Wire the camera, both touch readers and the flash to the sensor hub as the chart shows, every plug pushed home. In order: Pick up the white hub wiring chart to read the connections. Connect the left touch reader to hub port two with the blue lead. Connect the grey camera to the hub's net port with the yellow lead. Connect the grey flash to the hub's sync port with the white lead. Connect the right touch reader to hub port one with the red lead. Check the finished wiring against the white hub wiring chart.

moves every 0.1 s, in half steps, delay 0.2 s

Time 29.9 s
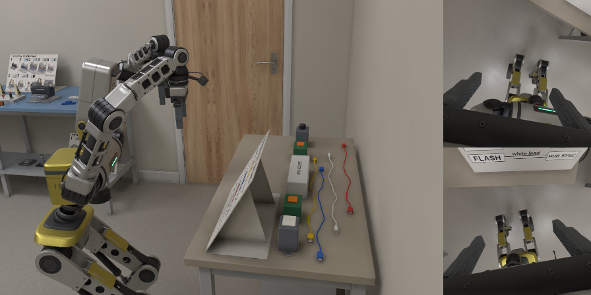C521 R464613596500600500498500400110e413592559 L441612666500600500499500400110e396592711

hold
R500498500 L500498500
R500490500e500490500 L500490500e500490500
R500480500e500478500 L500478500e500478500
R500468500e500466498 L500468500e500468502
R500460500e500460500 L500462500e500460500
R500452500e502458504 L500454500e500456498
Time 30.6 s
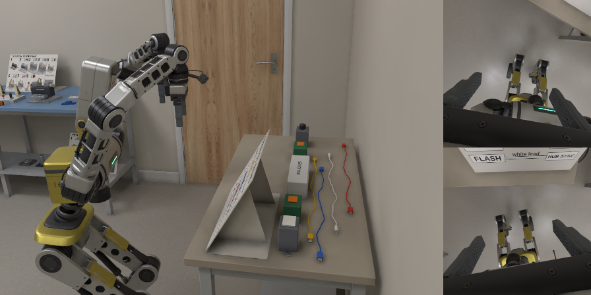C521 R464610596500600500498500400110e413588559 L441609666500600500499500400110e396588711

R500448500e498456510 L500448500e500456494
R500450500e494454512 L500448500e498456494
R500454500e496456506 L500454500e498456498
R500458500e500458500 L500458500e500458500
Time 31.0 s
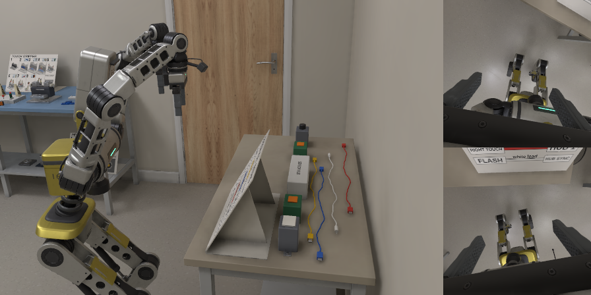C521 R464599596500600500498500400110e412579561 L441599666500600500499500400110e396579710

R500458500e500458500 L500458500e500458500
R500460500e502460496 L500460500e502460504
R500460500e502458498 L500460500e502458502
R500458500e498456502 L500458500e498456498
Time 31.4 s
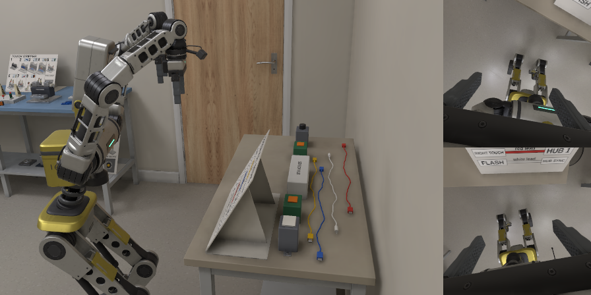C521 R464590596500600500498500400110e412570561 L441589666500600500499500400110e396569710

R500458500e500458500 L500458500e500458500
R500458500e500458500 L498458500e500458500
R500460500e502460496 L500460500e502460502
R500460500e502458498 L500460500e502458500
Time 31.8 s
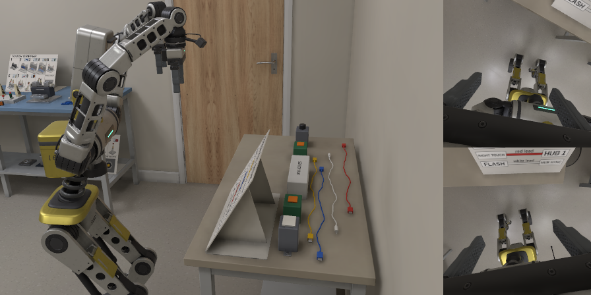C521 R464581596500600500498500400110e412561561 L441580666500600500499500400110e396560710

R500458500e500458500 L500458500e500458500
R500458500e502458498 L500458500e500458500
R500458500e500458498 L500458500e502458500
R500458500e500458500 L500458500e502458500
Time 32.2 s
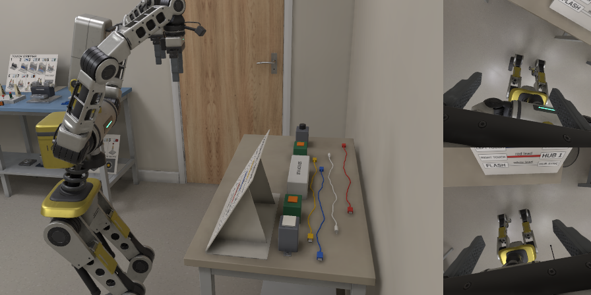C521 R464572596500600500498500400110e412552560 L441571666500600500499500400110e396551710

R500458500e500458500 L500458500e500458500
R500458500e500458500 L500458500e500458500
R500460500e502460498 L500460500e500458500
R500466500e502460492 L500466500e500460504
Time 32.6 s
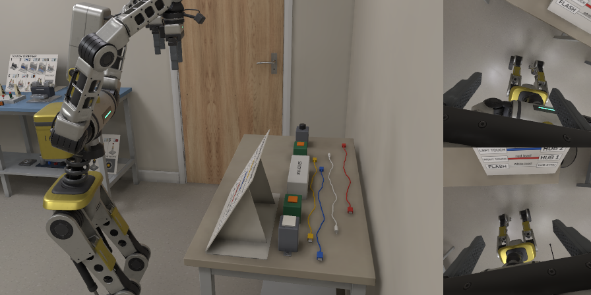C521 R464563596500600500498500400110e413543560 L441562666500600500499500400110e396542710

R500474500e500464490 L500474500e498464506
R500484500e500478494 L500484500e498478504
hold
hold
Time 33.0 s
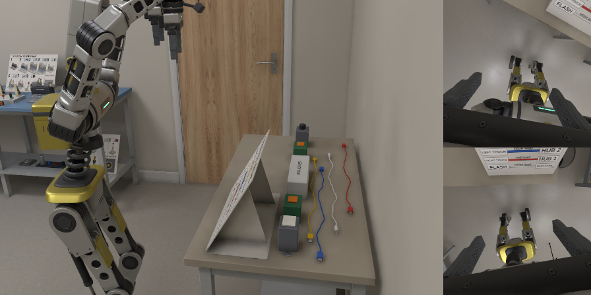C521 R464556596500600500498500400110e413535559 L441556666500600500499500400110e396535711

hold
B500500505
B500500515
B500500527
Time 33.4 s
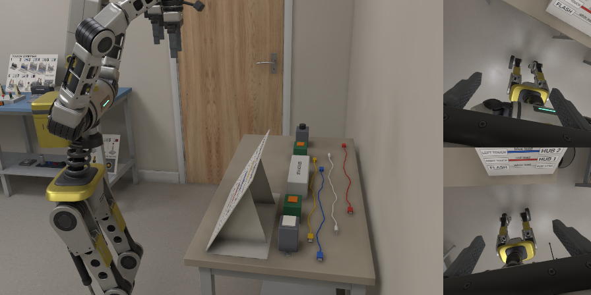C521 R464556596500600500499500400110e413536559 L441556666500600500499500400110e396535711

B500500539
R500500502 L500500502 B500500550
R500500502 B500500560
L500500502 B500500568
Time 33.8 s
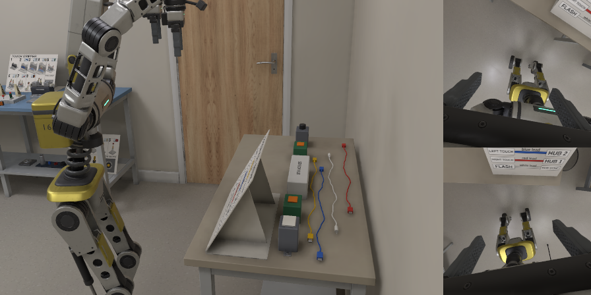C521 R466556605500600500508500400110e420536564 L437556673500600500508500400110e386535714

R500498502 B500500573
B500500576
B500500578
R500500500 B500500578
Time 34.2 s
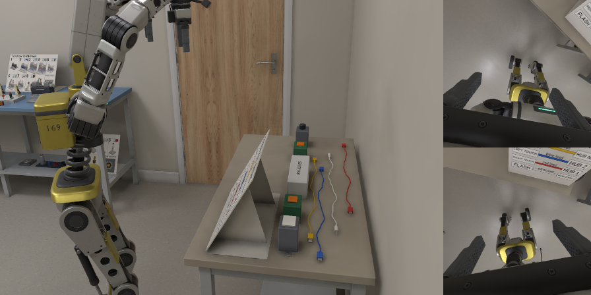C521 R468556626500600500528500404110e431536577 L426556686500600500528500404110e367535716

B500500575
B500500570
B500500563
B500500554
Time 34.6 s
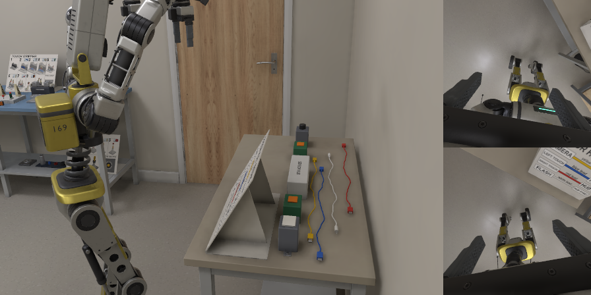C521 R464556649500600500549500413110e440536593 L410556698500600500549500413110e347535714

B500500544
R501500498 B500500533
B500500521
B501500509
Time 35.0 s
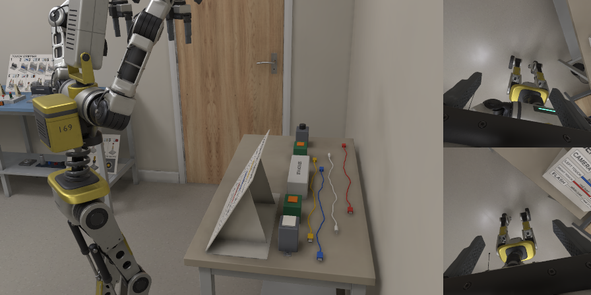C521 R460556664500600500561500421110e444536603 L398556704500600500562500421110e334535710

R503500497 L501500498 B506500502
B516500499
L504500501 B529500499
B540500500
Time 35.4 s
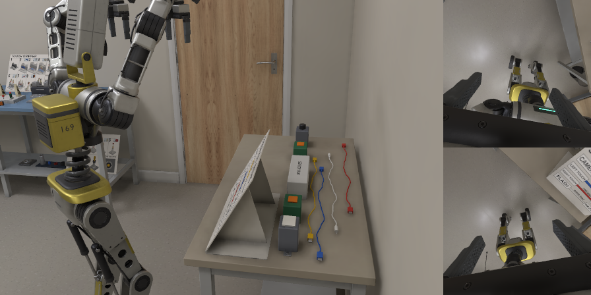C521 R460556666500600500563500423110e446536606 L397555705500600500564500423110e335535711

B550500501
B557500501
B562500500
B565500500
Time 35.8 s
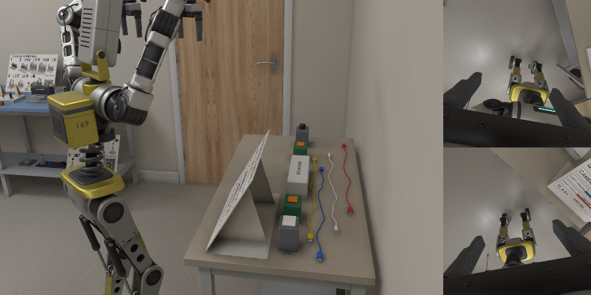C521 R474556678500600500563500423110e462536618 L411555717500600500564500423110e351535724

B567500500
B566500500
B562500500
B555500500
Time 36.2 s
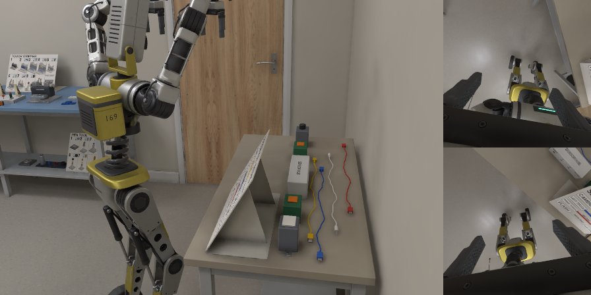C521 R496556696500600500563500423110e484536636 L433556735500600500564500423110e373535742

B547500500
B538500500
B528500500
B517500500
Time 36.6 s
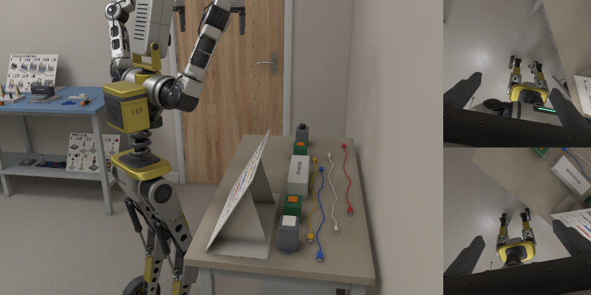C521 R514556711500600500563500423110e500536650 L451556749500600500564500423110e389535755

B506500498
B500500492
B498500483
B500500472
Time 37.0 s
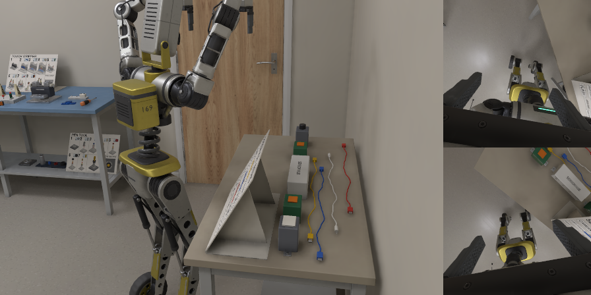C521 R518556714500600500563500422110e503536652 L456556753500600500563500423110e393535758

B501500461
B501500452
R500500497 L501500498 B500500444
B500500437
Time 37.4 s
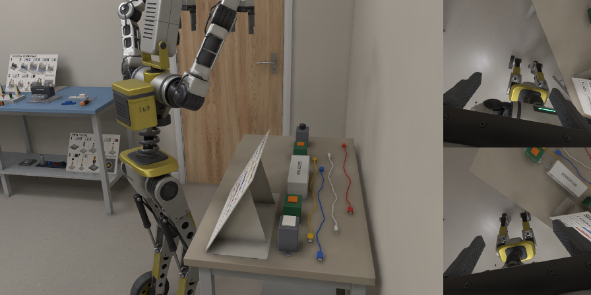C521 R521556705500600500556500417110e500536644 L463556750500600500556500417110e402535761

L501500498 B500500430
B500500425
B500500421
R501500498 B500500420
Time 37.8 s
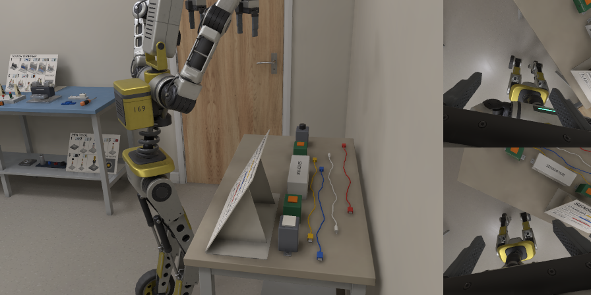C521 R526556686500600500539500408110e493536629 L477556741500600500539500408110e421535764

B500500419
B500500419
B500500421
B500500425
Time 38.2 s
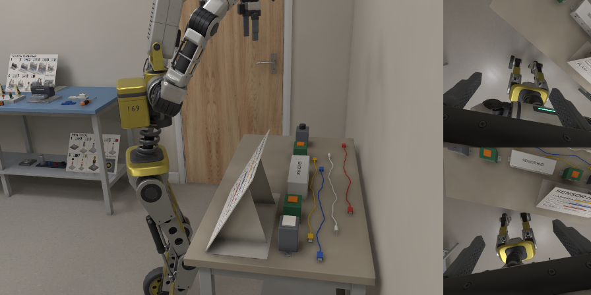C521 R526556661500600500516500401110e480536614 L492556726500600500516500401110e443535762

L500500500 B500500430
B500500436
B500500444
R500500502 B500500452
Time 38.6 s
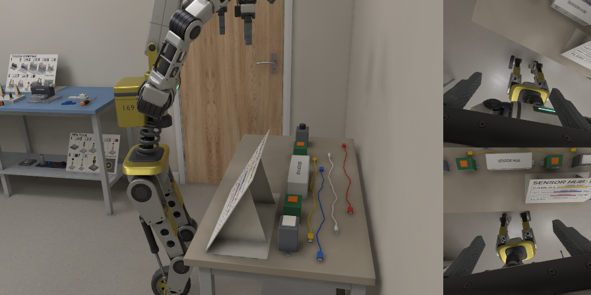C521 R521556640500600500494500400110e467536604 L502556711500600500494500400110e461535757

B500500461
B500500471
R500500502 L498500502 B500500482
B500500492
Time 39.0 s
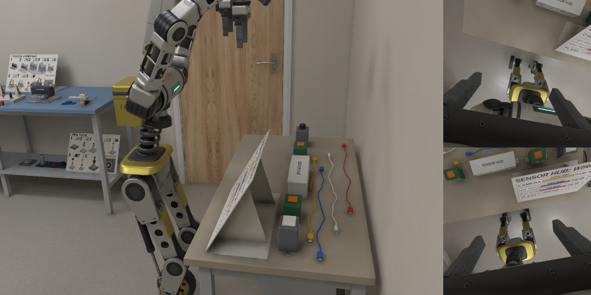C521 R516556627500600500480500402110e458536599 L507556700500600500481500402110e471535752

hold
R500500502 L500500502
hold
hold
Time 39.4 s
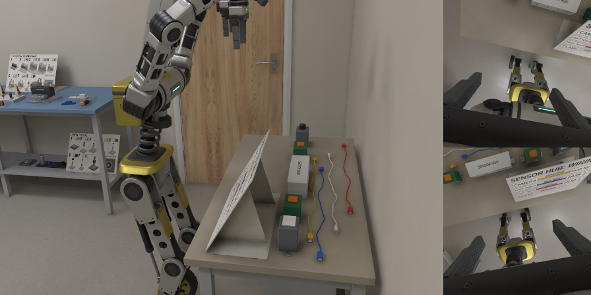C521 R515556625500600500478500402110e457536599 L507556698500600500478500402110e472535751

hold
E500507
E499530
E498562
E497592
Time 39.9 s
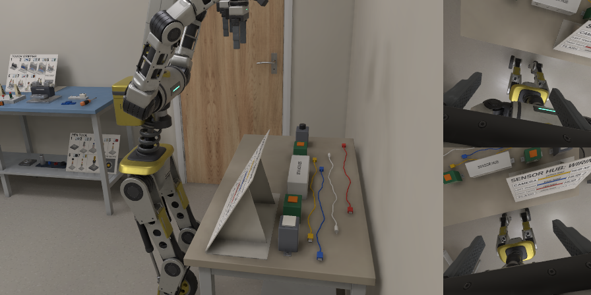C521 R515556626500600500478500402110e457536599 L507556698500600500478500402110e472535751

E497607
E497601
E498575
hold
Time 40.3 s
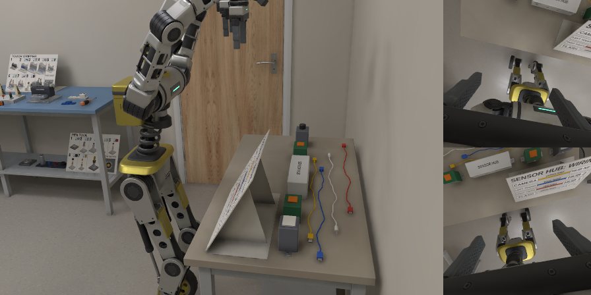C521 R515556626500600500478500402110e457536599 L507556698500600500478500402110e472535751

hold
hold
hold
hold
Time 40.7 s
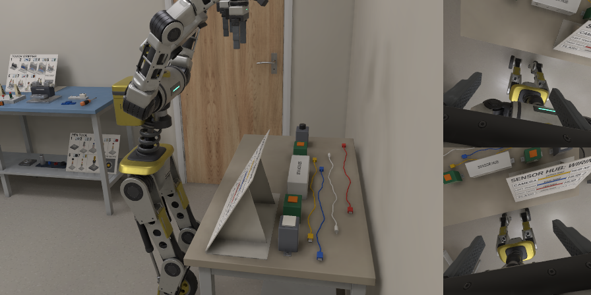C521 R515556626500600500478500402110e457536599 L507556698500600500478500402110e472535751

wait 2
R509540484501510504500
R517580466502518510460
R519598457503522512460e506520452
R517594457503524512460
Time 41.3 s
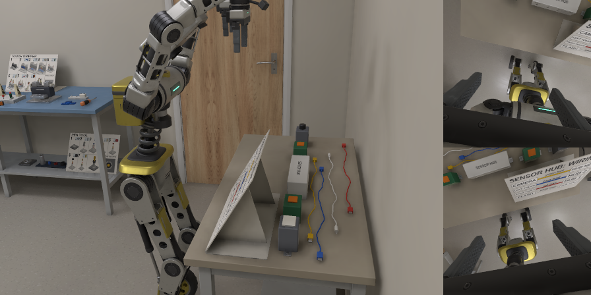C521 R516564622497600501472500404104e458537594 L507556699500600500478500402110e472535751

R516592460503524512486e517532449
R518592459503522512500
R520594459502522510500
R518594461502524510500
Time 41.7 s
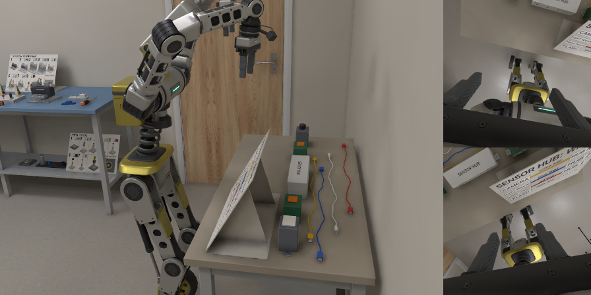C521 R520584613488599504456498410060e461544584 L507556698500600500478500402110e472535751

R516594462503524512500e526548459
R518592459503526512500e528552461
R518584459503532516500e531556464
R516572462504538520500
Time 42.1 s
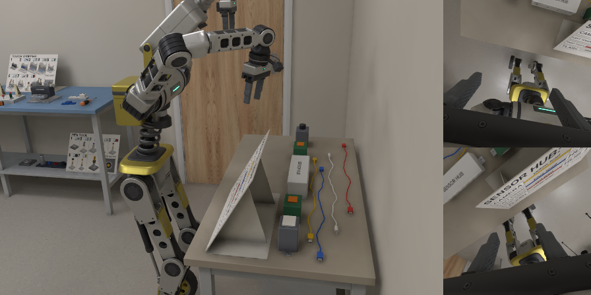C521 R524604605481598508441495420060e466553576 L507556698500600500478500402110e472535751

R513554468505544521500
R511534475505546521500e524542487
R508522480505546521500e520540487
R508520482505546521500
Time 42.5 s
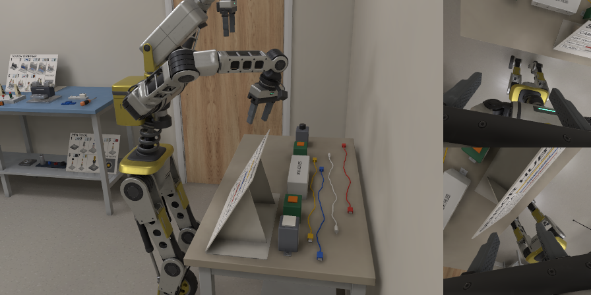C521 R527616598471594519420487441060e473563572 L507556698500600500478500402110e472535751

R510520481505546521500
R510518481505546521500
R510518481505546523500
R512520481505546523500e512540491
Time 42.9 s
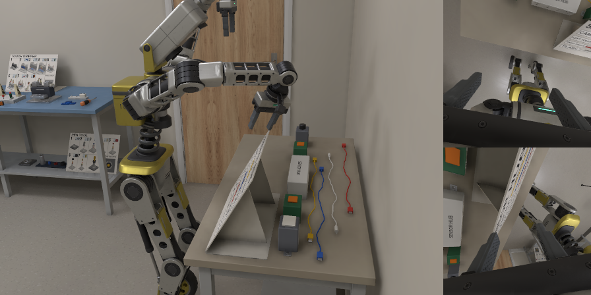C521 R529621594465587534408474471060e476570570 L507556698500600500478500402110e472535751

R512520481505546521500
R512520481505546521500
R513518483505546523500
R513518485505542521500
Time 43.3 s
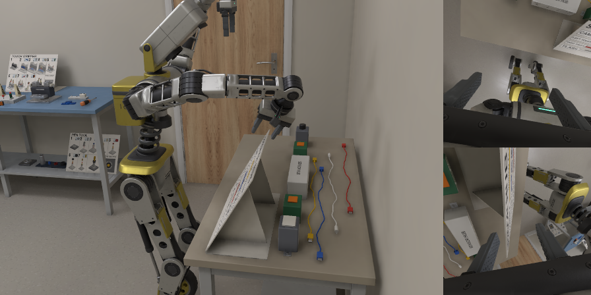C521 R531625590465580550409459502060e479578569 L507556698500600500478500402110e472535751

R508512490503526514500e503524493
R503504495501510504500e498514492
hold
hold
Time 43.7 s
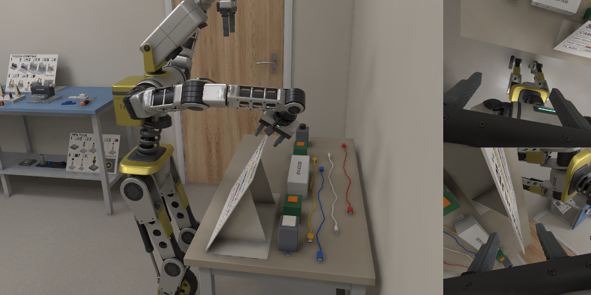C521 R533627587468575558416450519060e480583567 L507556698500600500478500402110e472535751

R493526514
R485552526
R482564531
R483558526
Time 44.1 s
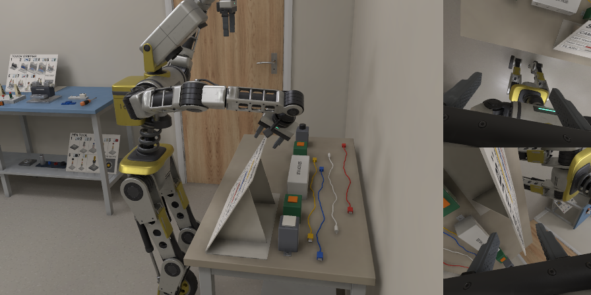C521 R532632590468575558415450519060e478583565 L507556698500600500478500402110e472535751

R489536517
hold
hold
R500500500498502500460
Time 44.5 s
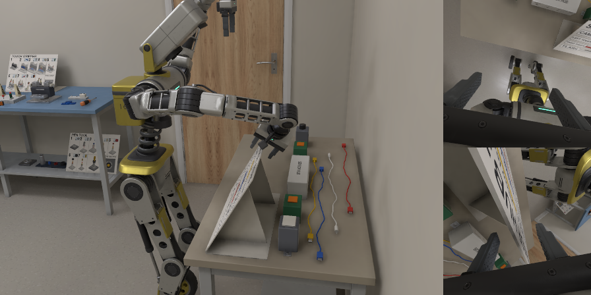C521 R529640594468575558415450519060e476586563 L507556698500600500478500402110e472535751

R500500500498502500460
R500500500500500500460
R500500500502500500479
hold
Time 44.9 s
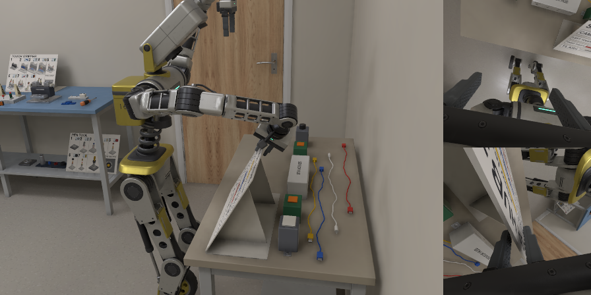C521 R529640594469575558416450520011e476585563 L507556698500600500478500402110e472535751

R500502500500500500500
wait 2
R492474492500504500500
R481450480500512500500
R458454458498526500500
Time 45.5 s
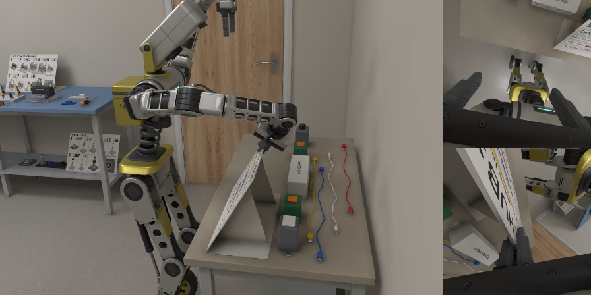C521 R529640594469575558416450519003e475585562 L507556698500600500478500402110e472535751

R439478438498538500500
R430494425500546502500e377524427
R433498421500548502500
R437500420500548502500
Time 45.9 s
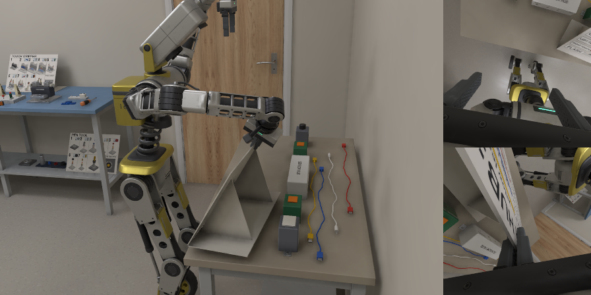C521 R520633584483576563421451538003e454584549 L507556698500600500478500402110e472535751

R442498421500548502500
R445498420500550502500
R452498421502550502500
R455498424502550500500
